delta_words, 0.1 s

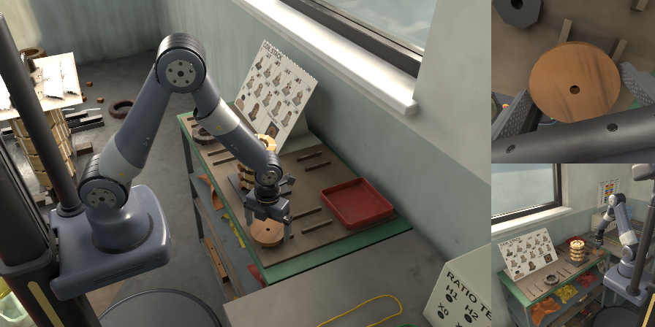R 29 839 751, 0 100 0, 85 0 -53, 110. Base. Camera 881, -3 62 78, 100 4 0

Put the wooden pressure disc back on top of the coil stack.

R down 1 close 20
